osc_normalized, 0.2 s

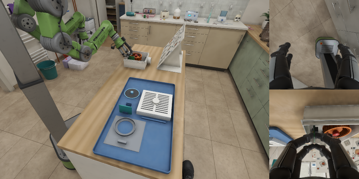R 540 -165 100, 37 -55 -75, 83 56 0, 0, tips 18 -6 146, 18 8 146, -18 6 145, -18 -5 146. L 373 268 56, 0 0 -100, 0 -100 0, 126, tips 18 74 147, 18 -74 147, -18 -74 147, -18 74 147. Base. Camera -90 -942 581, 51 58 -64, 76 -65 1

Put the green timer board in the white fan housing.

[0.001, 0.003, -0.007, -0.010, -0.009, 0.003, 1.00, 0.000, 0.000, 0.000, 0.000, 0.000, 0.000, 0.000, 0.000, 0.000, 0.000, 0.000, 0.000, 0.000, 0.000, 0.000, 0.000, 0.000, 0.000, -1.00, 0.000, 0.000, 0.000, 0.000, 0.000, 0.000, 0.000, 0.000, 0.000, 0.000, 0.000, 0.000, 0.000, 0.000, 0.000]
